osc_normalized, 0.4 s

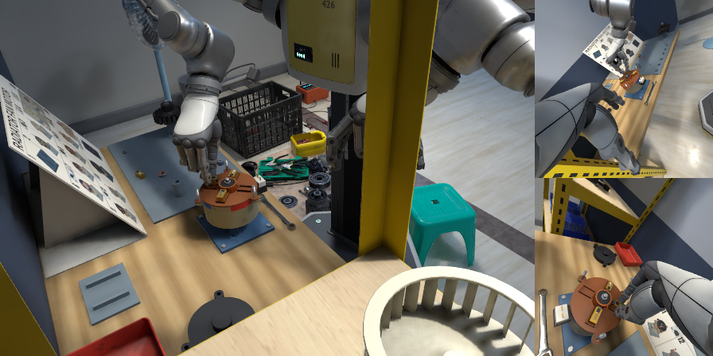R 576 119 112, 5 2 -100, 87 49 5, 1, tips 16 37 135, 18 60 136, 7 49 68, -12 46 60. L 438 390 187, -1 0 -100, -61 79 0, 104, tips 9 10 133, 26 -112 134, 7 -112 135, -11 -43 71. Base. Camera 930 704 553, -53 -63 -56, -72 69 -8

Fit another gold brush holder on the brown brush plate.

[-0.001, 0.002, -0.036, 0.000, 0.000, 0.000, 1.00, 0.000, 0.000, 0.000, 0.000, 0.000, 0.000, 0.000, 0.000, 0.000, 0.000, 0.000, 0.000, 0.000, 0.000, 0.000, 0.000, 0.000, 0.000, -0.99, 0.000, 0.000, 0.000, 0.000, 0.000, 0.000, 0.000, 0.000, 0.000, 0.000, 0.000, 0.000, 0.000, 0.000, 0.000]
